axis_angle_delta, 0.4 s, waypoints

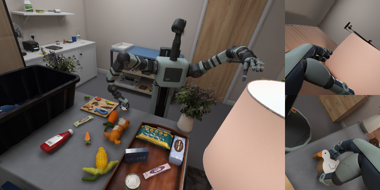R 237 -389 24, 0 0 -100, 14 99 1, 46, tips 12 10 104, 20 69 105, 6 69 105, -8 34 56. L 638 197 538, 69 -29 -66, -61 25 -75, 81, tips 13 10 103, 18 -89 104, 3 -89 105, -11 -90 102. Base. Camera 1247 -355 758, -86 9 -51, 5 99 9

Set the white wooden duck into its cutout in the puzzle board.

right position: 0.0 0.0 -0.3; rotation: -0.87 0.07 -0.49 0.1; gripper: 3.8; thumb: 0.0 0.5 0.0; index: 0.0 -0.4 0.0; middle: 0.0 -0.3 0.0; ring: 0.0 0.0 0.0
left position: 0.0 0.0 0.0
base: 0.0 0.0 0.0
